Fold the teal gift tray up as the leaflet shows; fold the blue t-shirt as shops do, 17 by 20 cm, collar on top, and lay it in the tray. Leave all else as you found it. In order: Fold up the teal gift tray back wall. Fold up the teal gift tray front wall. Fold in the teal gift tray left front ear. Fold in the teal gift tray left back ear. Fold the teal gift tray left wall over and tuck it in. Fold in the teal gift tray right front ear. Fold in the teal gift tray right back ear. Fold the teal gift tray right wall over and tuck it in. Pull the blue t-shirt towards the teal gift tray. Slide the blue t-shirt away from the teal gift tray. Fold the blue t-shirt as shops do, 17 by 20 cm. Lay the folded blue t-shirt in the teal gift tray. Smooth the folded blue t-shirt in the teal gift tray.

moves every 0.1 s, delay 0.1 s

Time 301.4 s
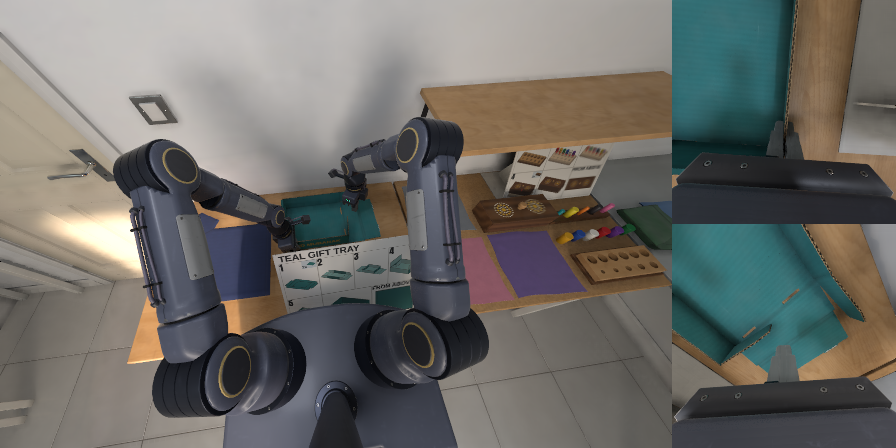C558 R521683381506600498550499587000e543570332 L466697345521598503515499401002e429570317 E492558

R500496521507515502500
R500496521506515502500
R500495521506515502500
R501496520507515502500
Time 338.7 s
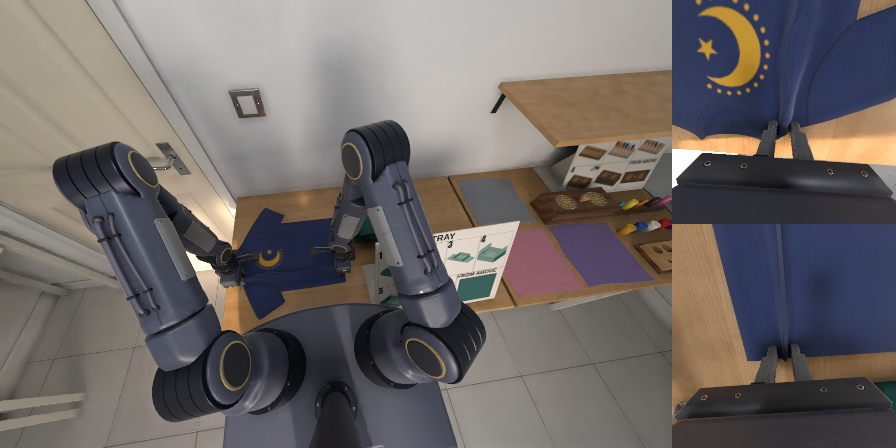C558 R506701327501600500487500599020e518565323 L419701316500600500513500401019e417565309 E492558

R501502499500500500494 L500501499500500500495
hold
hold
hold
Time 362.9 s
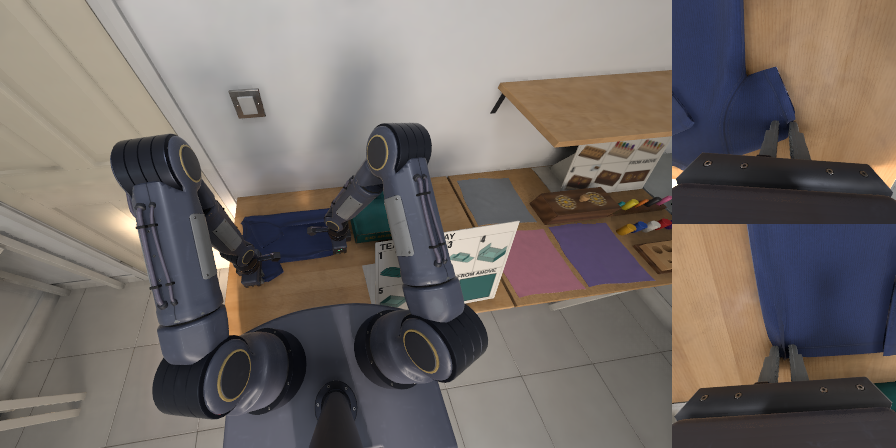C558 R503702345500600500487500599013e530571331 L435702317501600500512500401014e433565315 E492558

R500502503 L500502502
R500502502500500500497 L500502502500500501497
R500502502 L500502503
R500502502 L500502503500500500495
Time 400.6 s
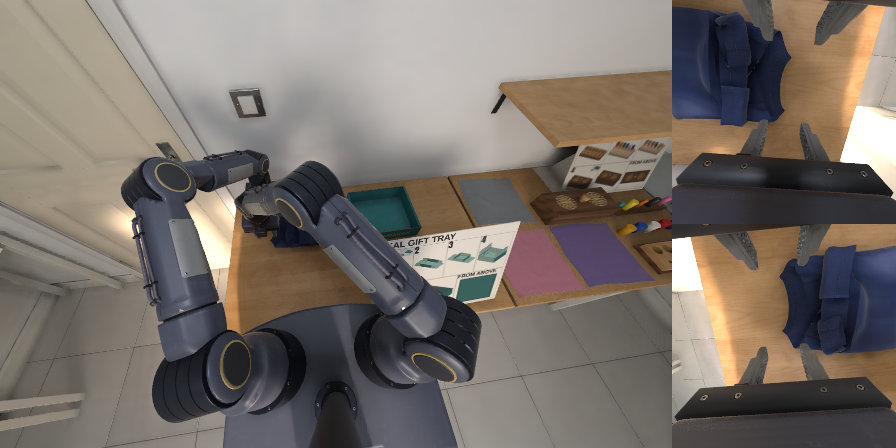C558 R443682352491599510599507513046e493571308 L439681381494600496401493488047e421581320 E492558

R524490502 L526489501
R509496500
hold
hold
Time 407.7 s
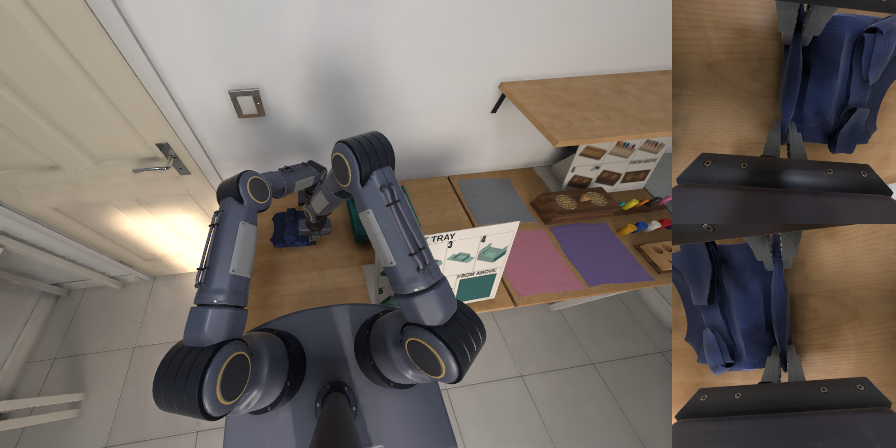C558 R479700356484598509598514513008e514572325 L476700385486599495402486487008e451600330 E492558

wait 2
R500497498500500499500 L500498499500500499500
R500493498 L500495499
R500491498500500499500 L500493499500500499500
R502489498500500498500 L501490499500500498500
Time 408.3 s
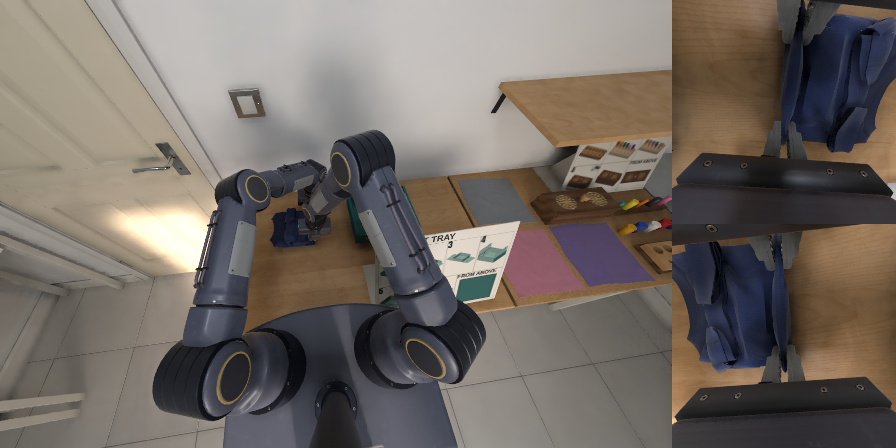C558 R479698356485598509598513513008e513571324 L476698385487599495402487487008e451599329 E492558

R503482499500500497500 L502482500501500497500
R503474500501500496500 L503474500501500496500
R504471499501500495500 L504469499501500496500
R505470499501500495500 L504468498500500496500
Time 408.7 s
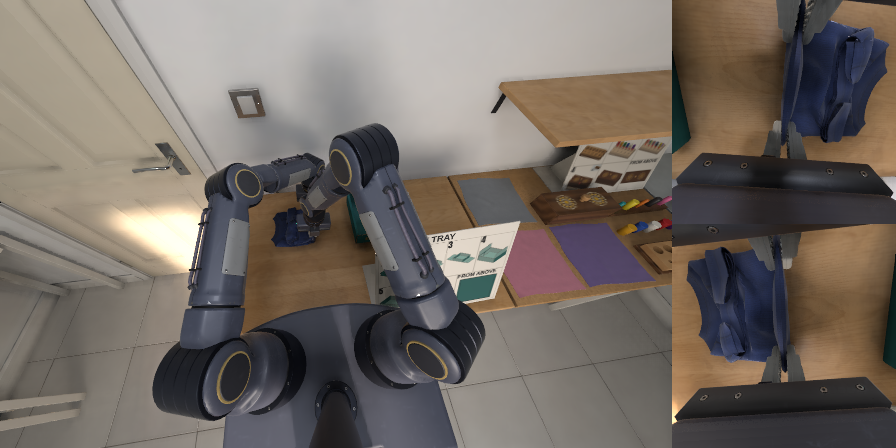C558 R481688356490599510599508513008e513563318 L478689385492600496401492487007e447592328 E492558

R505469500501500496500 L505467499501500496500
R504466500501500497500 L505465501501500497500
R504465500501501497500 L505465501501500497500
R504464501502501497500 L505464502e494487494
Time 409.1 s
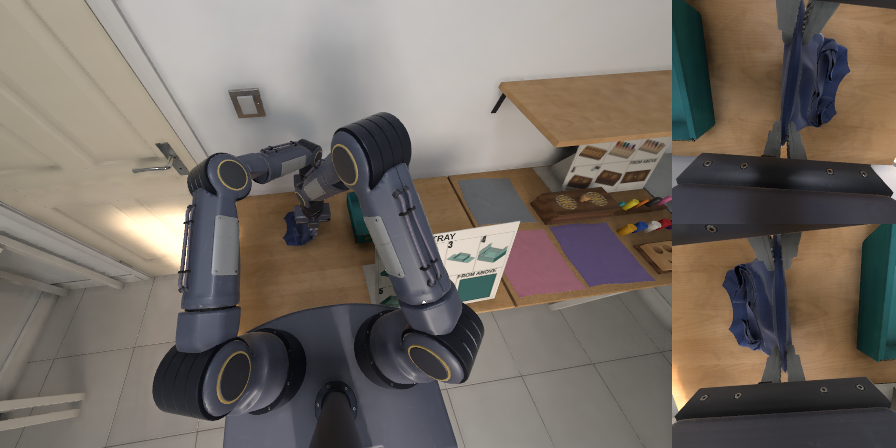C558 R482675356495599512599503513008e515554311 L479674385497600497401497487007e444583325 E492558

R505465501502500498500 L505465501501500498500
R505465502502500498500e514483488 L506465501501500498500
R507465502e516485490 L508465501
R508466502 L509466502
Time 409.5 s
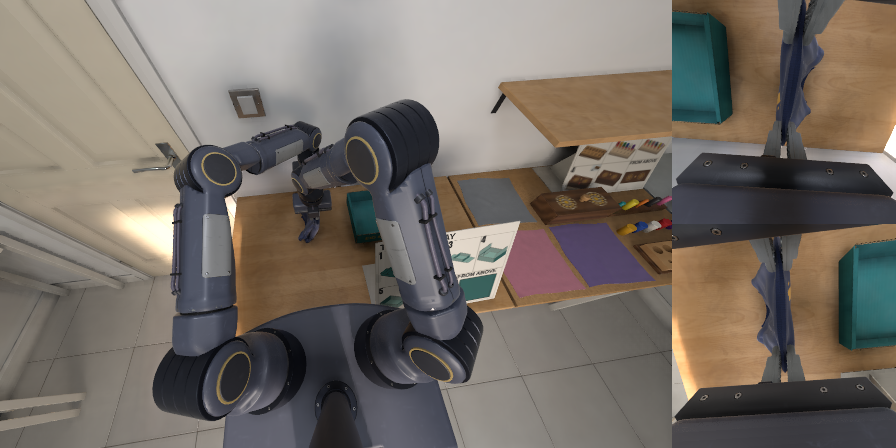C558 R484660357498599514599500512008e520547305 L482660386500600498401500487007e443577323 E492558

R509468502 L509467502
R510469502 L508467501
R508469502 L507468502
R507469502 L507470502
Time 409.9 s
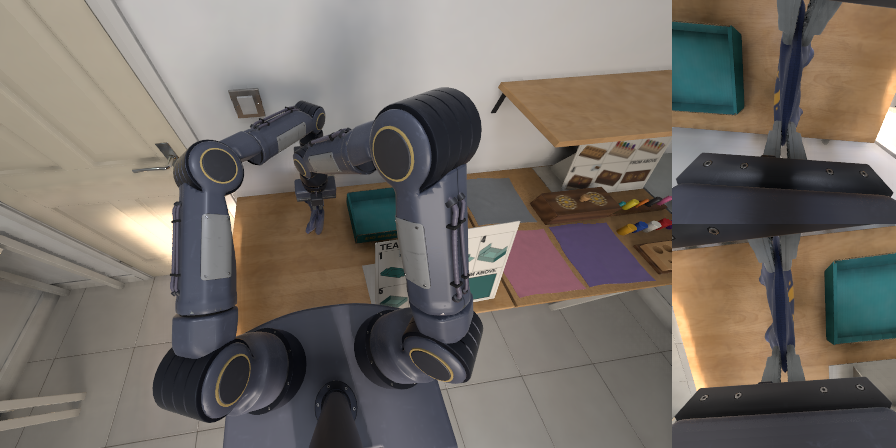C558 R488645359498599514599501512008e527541300 L485645387500600498401500487007e446574321 E492558

R506473502 L506474502
R506478501 L506478502
R505480500 L506481502
R505480499 L507482501
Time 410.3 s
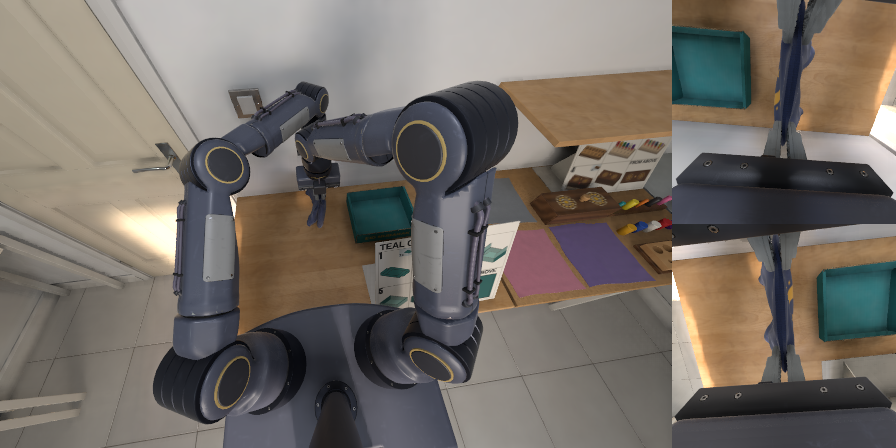C558 R490637359498599514599501512008e532538297 L488637388500600498401499487007e450573321 E492558

R504487499 L504488499
hold
hold
hold
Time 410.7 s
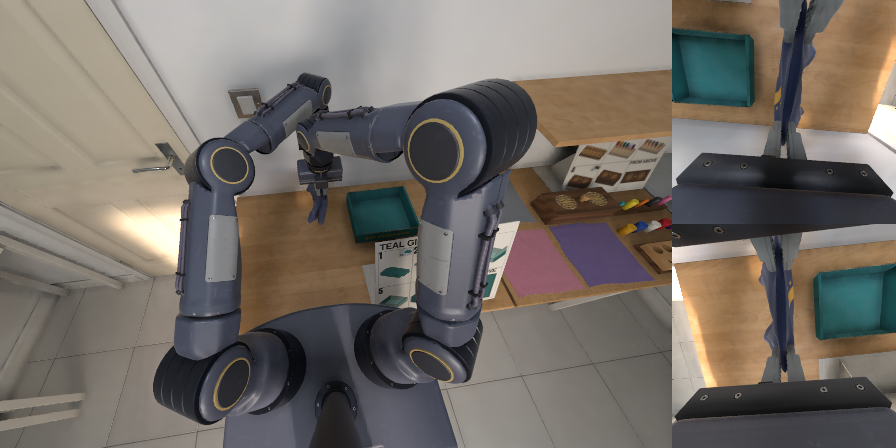C558 R491634359498599514599500512008e533537296 L489634388500600498401499487007e452572320 E492558

hold
R500499498
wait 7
B500494500
B500483500
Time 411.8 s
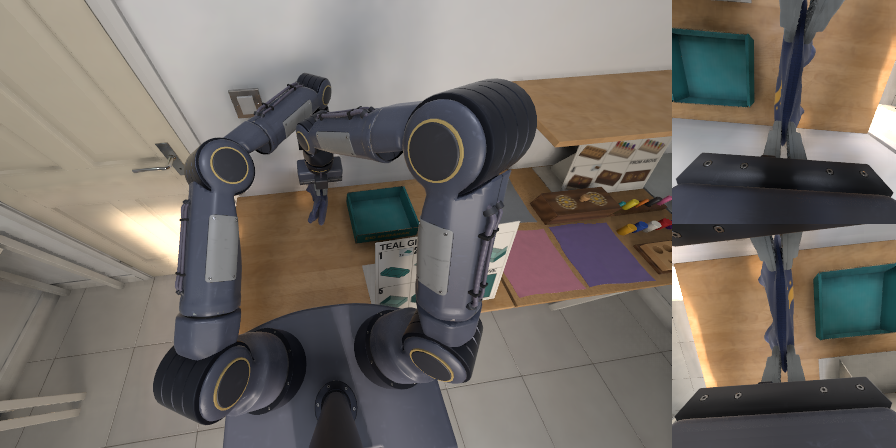C558 R492634359498599514599500512008e534537296 L489634388500600498401500487007e452572321 E492558

B500469501
L505499500 B500458501
B500449501
B500442501
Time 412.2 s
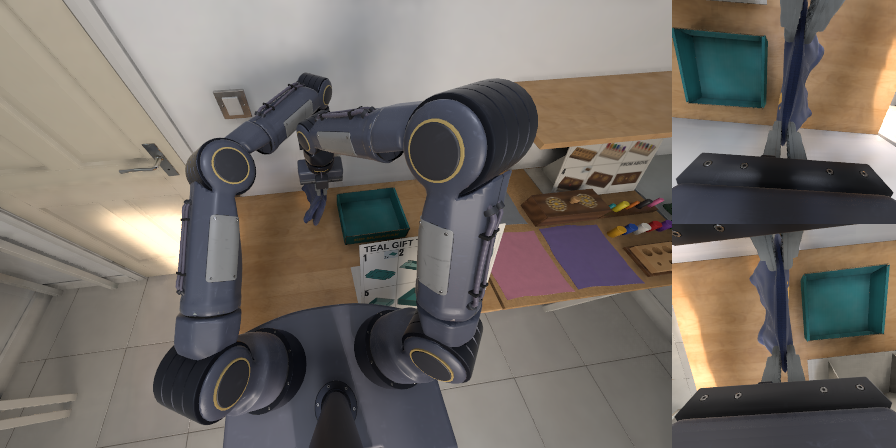C558 R492634359498599514599500512008e534537296 L489634389500600498401500487007e452572321 E492558

B500437501
B500433501
B500434501
B500435501
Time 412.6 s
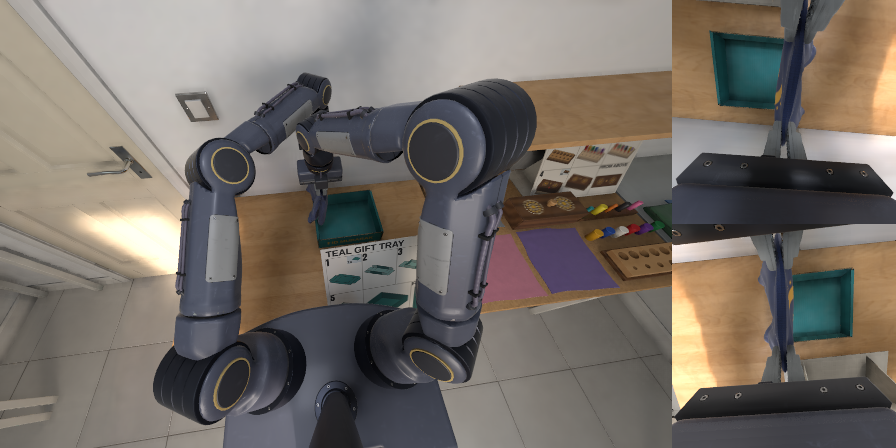C558 R491634359498599514599500512008e533537296 L489634388500600498401499487007e452572321 E492558

B500442501
B500450501
B500460501
B500471500
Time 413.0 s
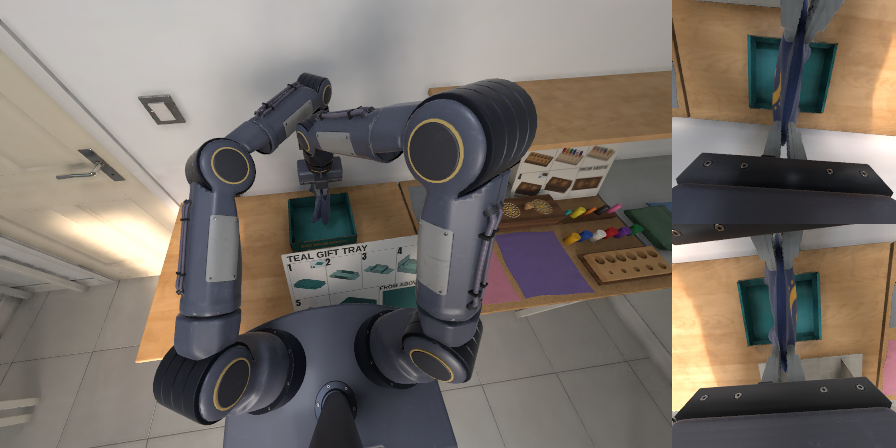C558 R491634359497599514599501512008e532537295 L488634388499600498401499487007e451572320 E492558

B500483500
hold
hold
hold
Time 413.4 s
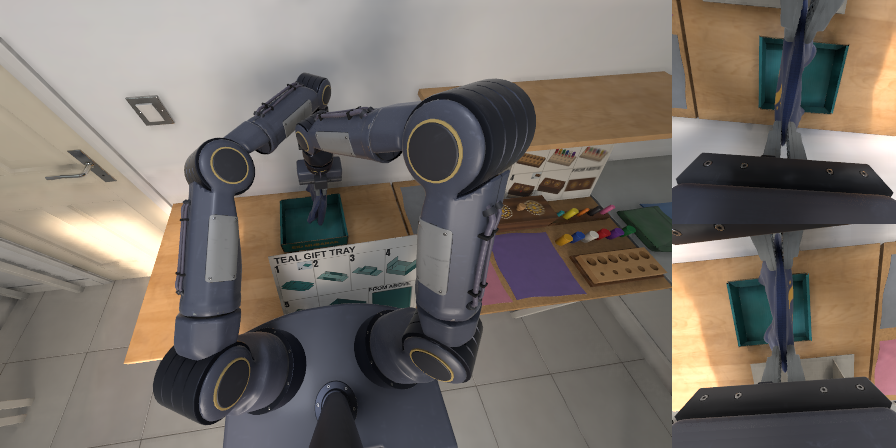C558 R491634359498599514599500512008e533537296 L488634388500600498401499487007e451572321 E492558

hold
hold
hold
hold
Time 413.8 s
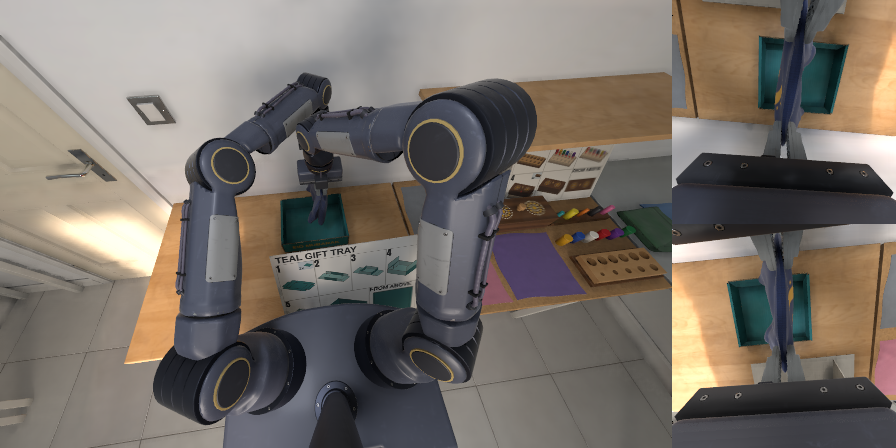C558 R491634359498599514599500512008e533537295 L489634388500600498401499487007e452572321 E492558

hold
hold
R506502500501500493500 L506502499501500493500
R512504501502500486500 L511504499502500486500
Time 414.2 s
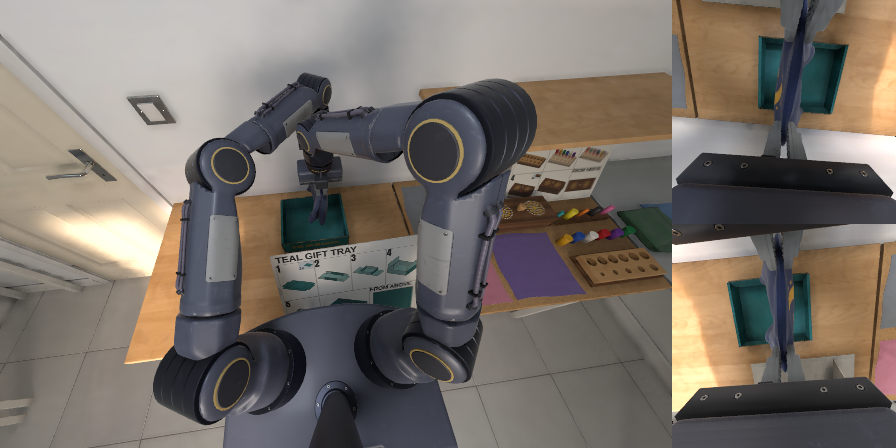C558 R492634360501599515599497512008e532538295 L490634388503600498401503487007e450572321 E492558

R514505501502500482500 L512504500503500482500
R515505500502501481500 L514503500503501481500
R515505500503501482500 L515503500503501482500
R514504501503500483500 L514503500503500484500
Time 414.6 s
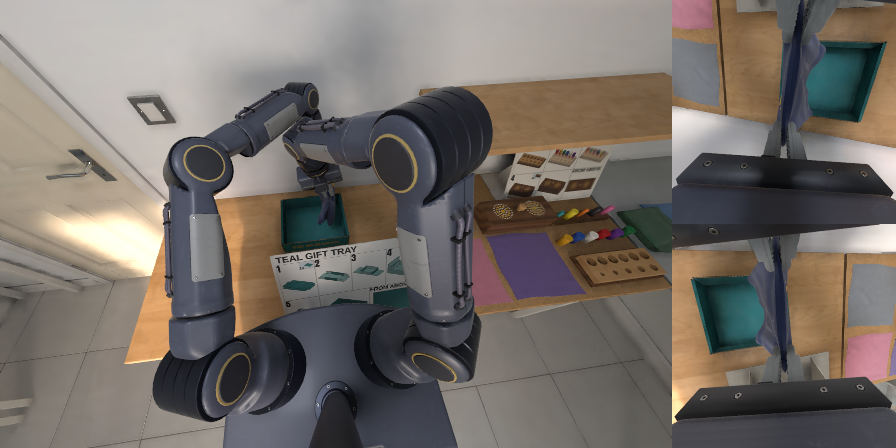C558 R499637360526595517595472511007e522540295 L496636389528596502405528488007e440572320 E492558

R509502500502500489500 L509502499502500489500
L503500499
hold
hold
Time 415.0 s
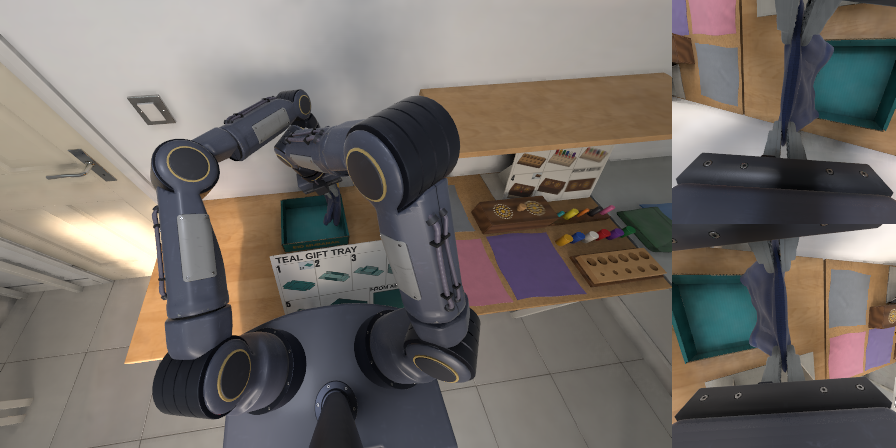C558 R501637360535592519592462510007e518542295 L498637389537593503408538489007e436573320 E492558

hold
hold
hold
hold
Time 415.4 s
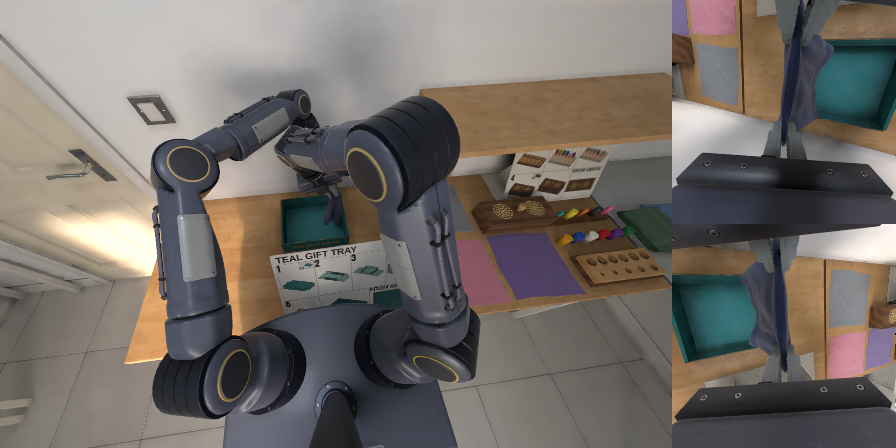C558 R501637360535592519592462510007e518542295 L498637389537593503408537489007e436573320 E492558

hold
hold
hold
hold
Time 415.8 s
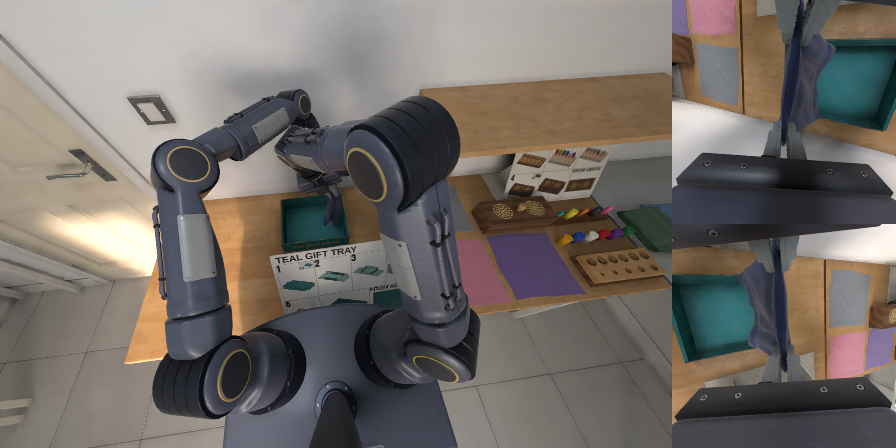C558 R501637360535592519592462510007e518542295 L498637389537593503408537489007e436573320 E492558

hold
hold
hold
hold
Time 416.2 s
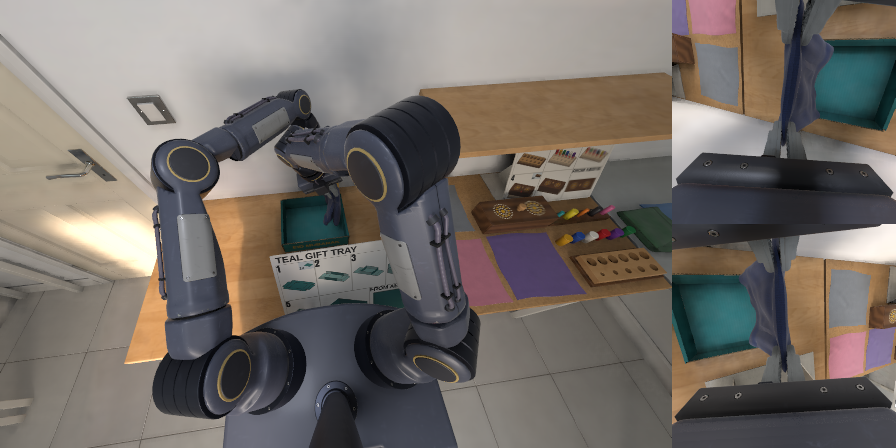C558 R501637360535592519592462510007e518542295 L498637389537593503408537489007e436573320 E492558

hold
hold
hold
hold
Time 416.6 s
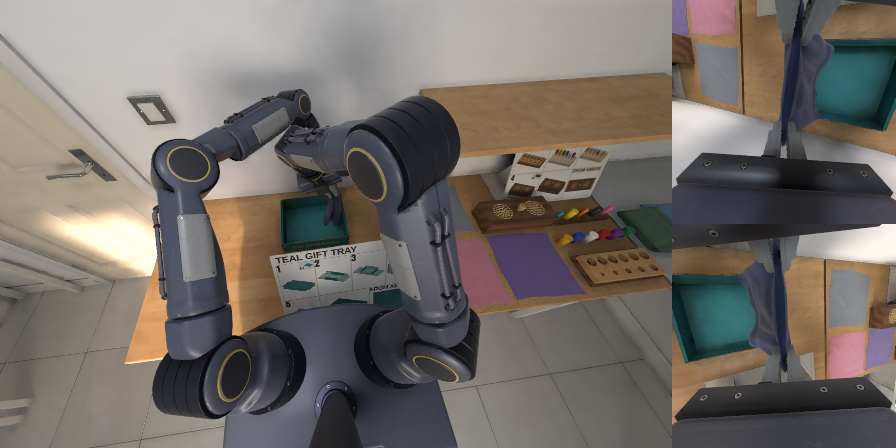C558 R501637360535592519592462510007e518542295 L498637389537593503408537489007e436573320 E492558

hold
R515498500500500499500 L516499500500500499500
R530498502500500498500 L531500501500500498500
R538501503500500498500 L541504502500500498500
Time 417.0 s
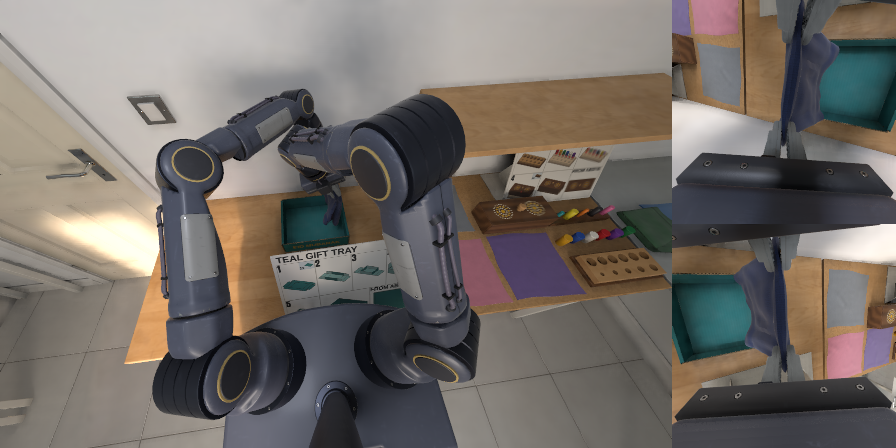C558 R507637361536591519592461511007e521540295 L504637389539592503408539489007e441574321 E492558

R538505503500500497500 L540507503501500497500
R535512504500500497500 L535513503501500497500
R530520504501500497500 L529518502
R523526503 L521524502
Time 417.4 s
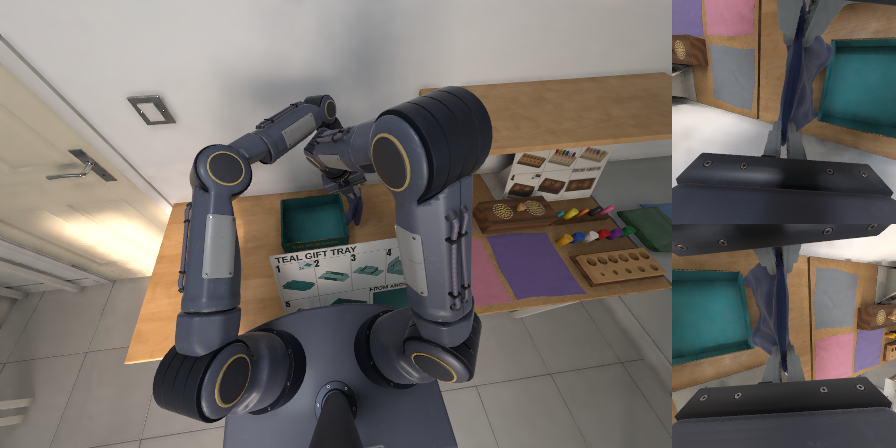C558 R521642363540590519590458511007e524540297 L519642391541591503410541489007e450580324 E492558

R514529501 L513526501501500499500
R504528499 L503527500
R496526497 L495524499
R488520496 L487519497
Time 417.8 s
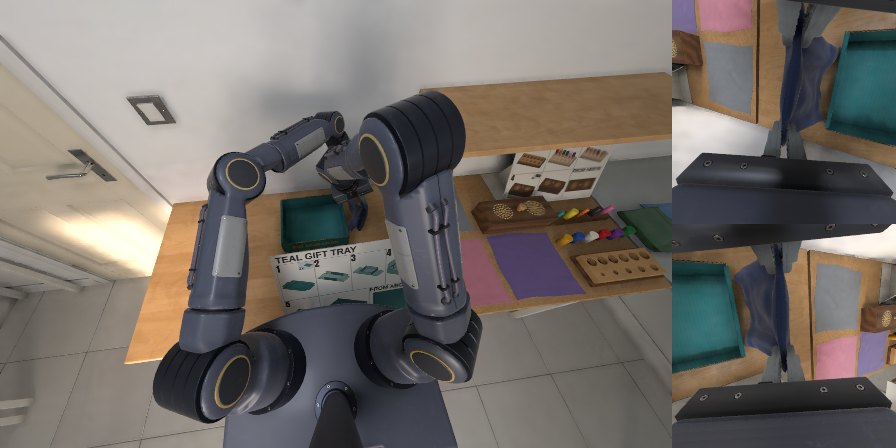C558 R524654363540590519590457510007e520544301 L521653391542591503410542489007e452586326 E492558

R482515496 L481516496
R477511497 L476512495
R476511497 L475510495
R475511496500500501500 L475510495
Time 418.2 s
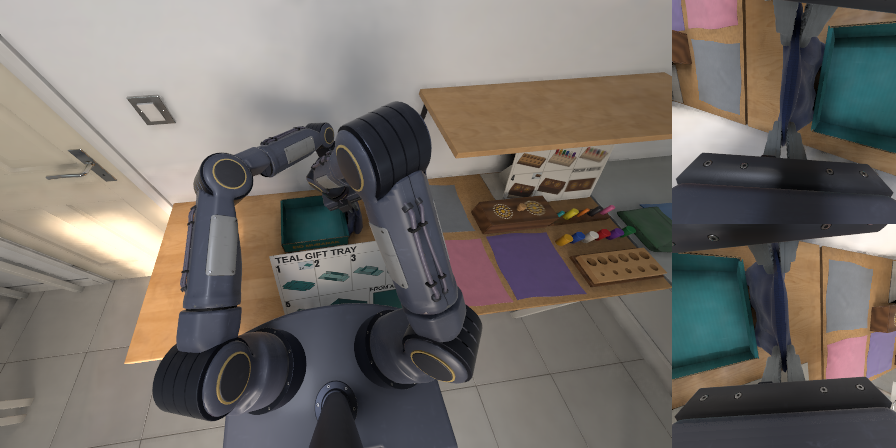C558 R516660362540590519590457510007e514549303 L512659390542591504410542489007e444585326 E492558

R474512495500500502500 L474511496499500502500
R475511495500500503500 L474511496
R475510495500500503500 L475512495500500502500
R474510496499500503500 L474513495500500503500
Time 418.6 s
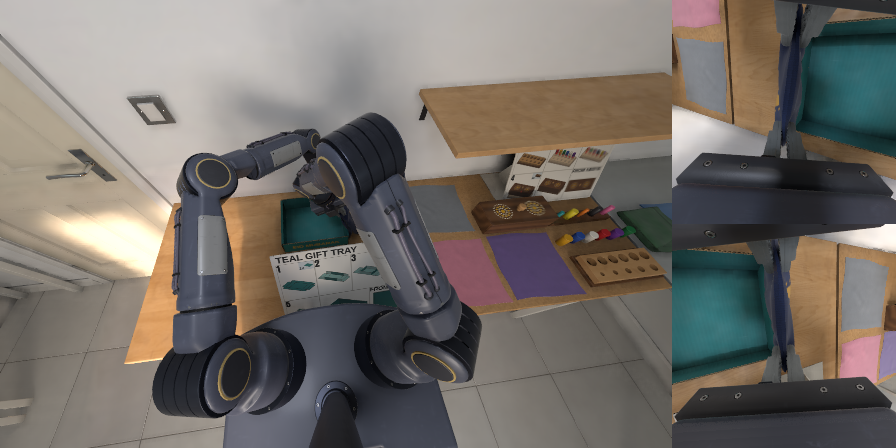C558 R505665361537591519591461510007e508553304 L502665389540592503409540489007e436585325 E492558

R474511496499500502500 L473512496
R474512496500500502500 L475511497499500502500
R473513495500499503500 L476511496499500503500
R474513496500499503500 L477512496500500503500
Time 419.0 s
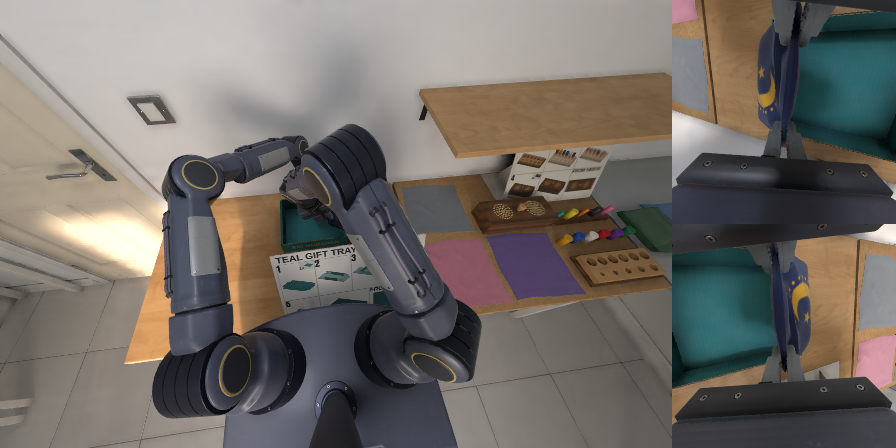C558 R494671359534592518592464511007e503558305 L491670387536593502407536489007e431586324 E492558

R478512497500500503500 L479512495500500502500
R487508498 L486508496
R496503499 L496502498500500501500
L501499499
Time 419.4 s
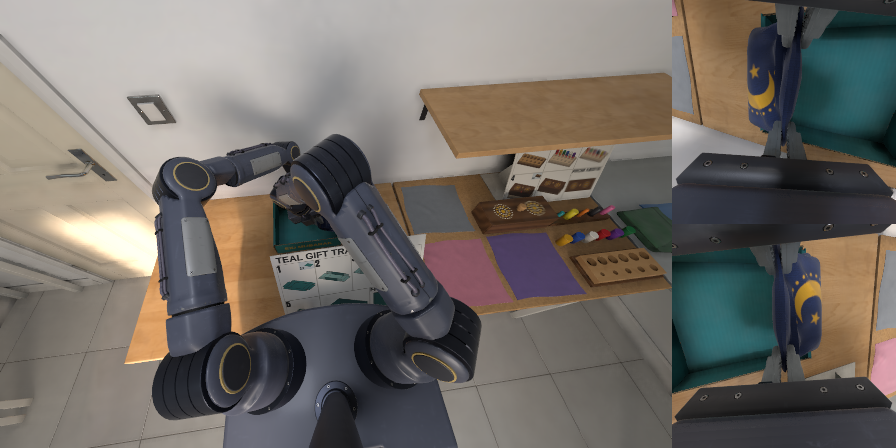C558 R487674359532593518593466511007e500561306 L485674387534594502407534489007e428586324 E492558

hold
R501499499
hold
hold
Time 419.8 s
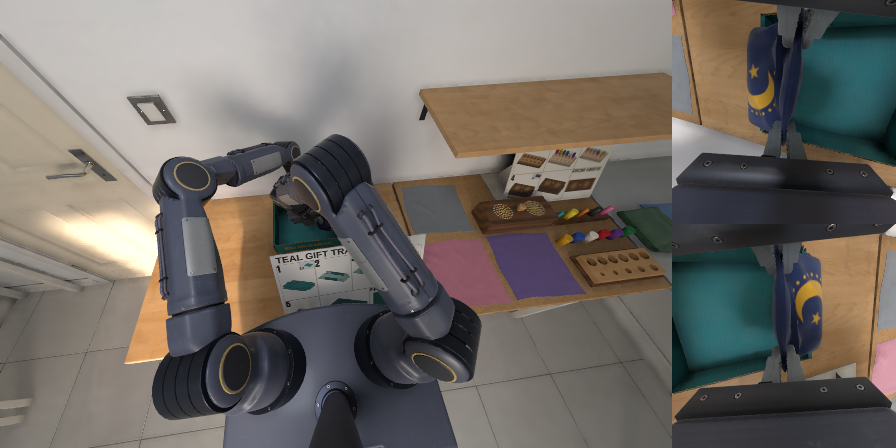C558 R487674359532593518593466511007e500561306 L485673387534594502407534489007e428586324 E492558

R502499499 L502499499
hold
hold
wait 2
R495508496 L493509497
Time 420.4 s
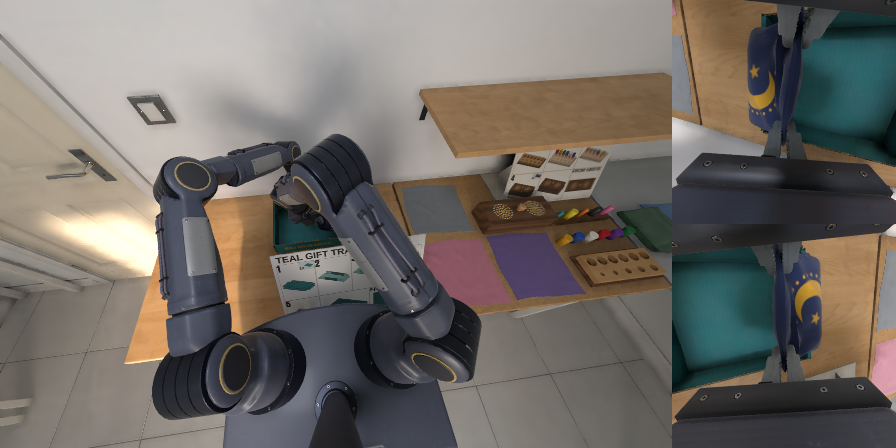C558 R488674359532593518593466511007e500561306 L485673387534594502407534489007e428586324 E492558

R489516493 L485518496
R484520493 L480522496
R483519495500500502500 L481519497500500501500
R483518496500500503500 L482517497500500502500
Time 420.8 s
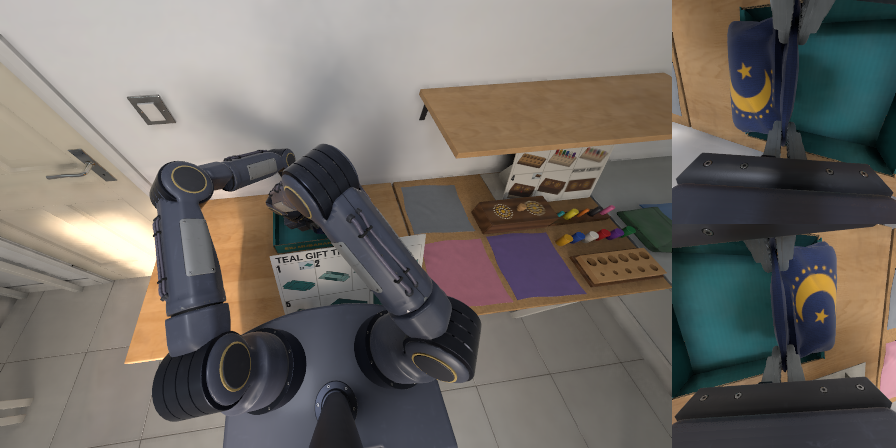C558 R482682357531593518594466511007e495567306 L478682385534594502406534489007e424590324 E492558

R484517497500500503500 L483515496500500503500
R484514497500500502500 L482513496500500503500
R483511496500500503500 L481512497500500503500
R481509496 L480510497
